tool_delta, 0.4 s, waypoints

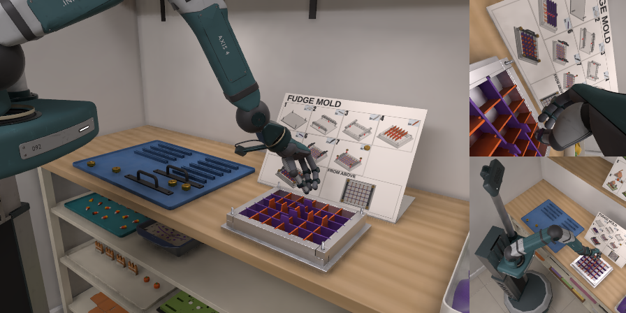R 182 367 837, 37 89 -28, 66 -4 75, 10, tips 15 35 124, 24 60 125, 6 59 125. Base. Camera 1309, 0 33 95, 100 0 0

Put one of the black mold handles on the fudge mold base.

R595488437514525496503t500498500i500501500m500502500 B500500500
